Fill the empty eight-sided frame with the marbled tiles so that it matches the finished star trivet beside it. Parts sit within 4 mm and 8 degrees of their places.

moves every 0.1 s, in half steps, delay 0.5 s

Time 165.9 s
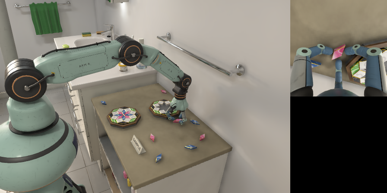C531 R542687489499600500459500591034t500475633i522513632m478512632e480575453

Ri496498500m504498500
Rt500498500i500501500m504498500
Rm504498500
Ri501500500m504497500
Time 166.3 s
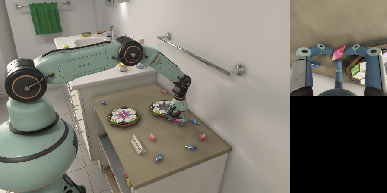C531 R542688488500600500459500591032t500476633i521512633m479512632e480575453

Rm504497500
Rm504497500
Rm504498500
Rm504498500
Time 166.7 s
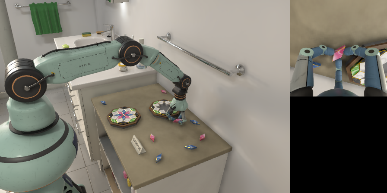C531 R542687488500600500459500591026t500478633i519512633m484510633e480575453

Rm505498500
Rm505497500
Rm505497500
Rt500502499i499499499m501499499
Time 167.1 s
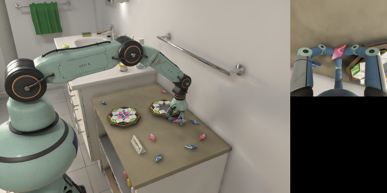C531 R542688488500600500459500591023t500477633i520511633m488506633e480575453

Rt500504498i496498498m502498497
hold
Rt500502499i498499499m501499498
Rt500500501i501500500m500499500
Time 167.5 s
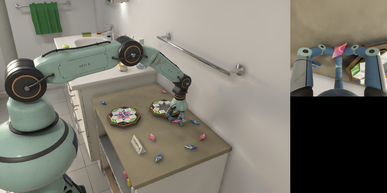C531 R542687488500600500459500591019t500477633i520511633m494504633e480575453

Rt500498501i503501501m499500501
Rt500496500i505502501m497501501
Rt500494500i506503500m495503500
Rt500494500i505503500m484509500
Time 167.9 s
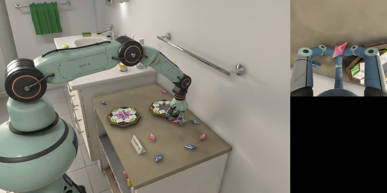C531 R542688488500600500459500591017t500478632i517511632m494504632e480575453

Rt500499500i501501500
hold
hold
R497500497500504500500
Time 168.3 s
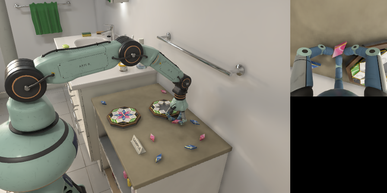C531 R542688488500600500459500591024t500474633i522512633m491505633e480575453

R494498495500506500500
R493496493500506500500
R493496493500506500500
hold
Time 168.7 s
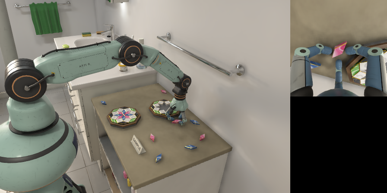C531 R542688488500600500459500591037t500473633i523513632m478513633e480575453

R499500499500502500500
hold
hold
R497502497500498500500
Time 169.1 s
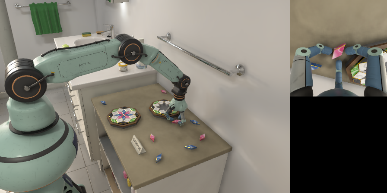C531 R540687487500600500463500593037t500473633i523513632m477514633e480572453

R496502496500494500500t500506500i496497500m504497500
hold
Ri496497500m504497500
Rt500503500i496498500m505497500
Rt500503500i496498500
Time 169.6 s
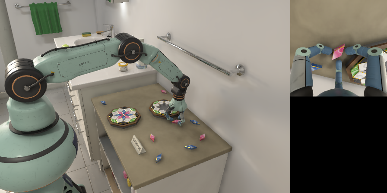C531 R540687487500600500464500593037t500473633i523513632m477514633e480572453

Rt500498500i500501500m505497500
Rt500499499i499499499m501500499
R500502500t500502498i496497497m503498497
Rt500505497i494496496m505497496
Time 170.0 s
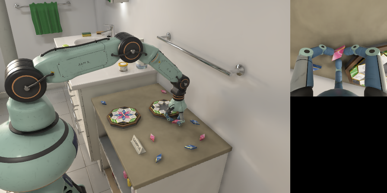C531 R539687486500600500462500592027t500479633i519511633m481511633e480571453

Rt500504499i495497498m504498498
Rt500504499i496497498m504497498
R500498500
R499492499t500504498i497496498
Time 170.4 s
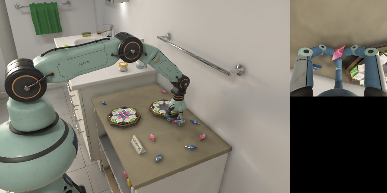C531 R539687486500600500462500592023t500479632i517510632m485509632e480571453

R500484497
R501472499
R501464501
R497464516500494500500
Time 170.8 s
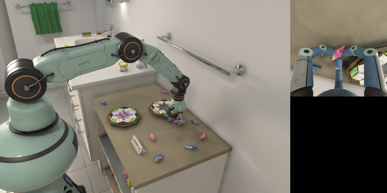C531 R539687486500600500462500592021t500479632i515511632m486509632e480571453

R488470535500484500500
R479480565500472500500
R473492589500462500500
R470500602500456500500
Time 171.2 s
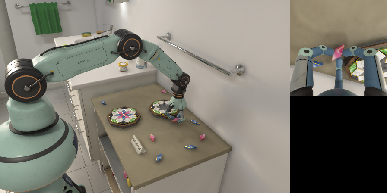C531 R540681486500600500462500592021t500479633i515510632m486509632e479566452

R473500602500456500500
R476506586500464500500i498495498m502496498
R481512566500472500500
R491512537500484500500t500505497i497495497
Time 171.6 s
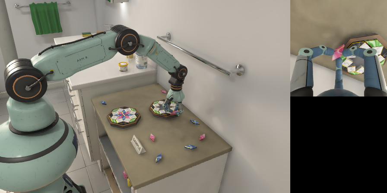C531 R535677500500600500444500583021t500479632i515510632m486509632e475566459

R497508516i498496498
R499504504503498500500m501496498
R497504500
hold
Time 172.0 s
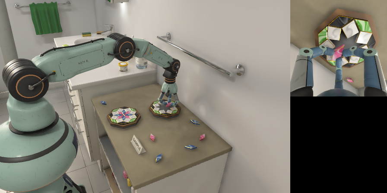C531 R530678518500600499423500564021t500479633i515510632m486509632e470578468

R500500500
hold
hold
R499502501
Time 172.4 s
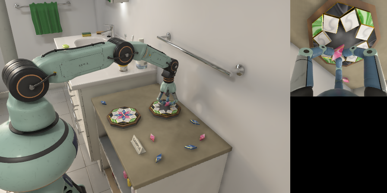C531 R529679520500600500421500562021t500479632i515510632m486509632e470580468

R499506501500502500500
R499508501
R500508500
R500508500
R501508501
R503504503
